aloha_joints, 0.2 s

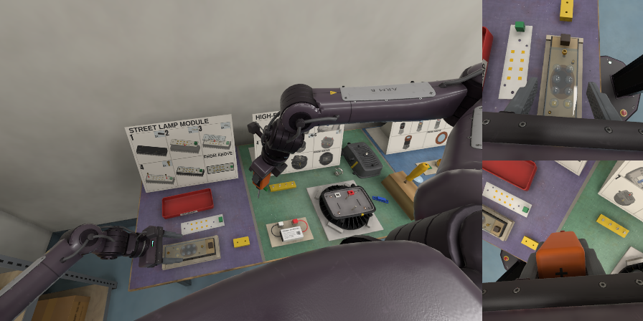R joints 97 64 -108 125 -67 -12 126, 418 -215 288, 20 9 -97, 39 -92 -1, 42. L joints 30 47 -65 86 -54 7 -172, 366 105 84, -13 -65 -75, -98 20 0, 68. Torso joints 936. Base. Head -22 53. Camera 125 -28 817, 55 -23 -80, -37 -93 0
[0.523, 0.815, -1.137, 1.501, -0.948, 0.116, -3.008, 0.62, 1.689, 1.110, -1.893, 2.189, -1.177, -0.216, 2.201, 0.38, 0.936, 0.000, 0.000, 0.000, -0.384, 0.925]

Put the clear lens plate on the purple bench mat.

[0.537, 0.792, -1.189, 1.464, -0.902, 0.135, -3.007, 0.62, 1.689, 1.110, -1.893, 2.190, -1.176, -0.216, 2.201, 0.29, 0.937, 0.000, 0.000, 0.000, -0.382, 0.923]
